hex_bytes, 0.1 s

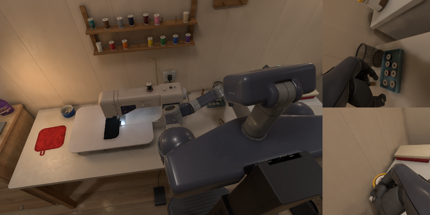R 519 718 819, -36 52 77, 91 1 42, 0, tips 22 44 80, 17 48 125, 6 44 75, -10 40 66, -22 38 59. L 317 917 822, -27 94 22, -63 0 -78, 20, tips 15 -23 124, 15 -72 125, 6 -43 74, -10 -40 66, -21 -39 60. Base. Camera 1749, -3 77 64, 100 4 0

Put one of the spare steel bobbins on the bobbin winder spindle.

800800800800800800FFF8008008008008008008008008008008008008008008008087E98507EB8017EAD487FE7A27F38018587F48017FF7D78018007E77FD8017DC800800800
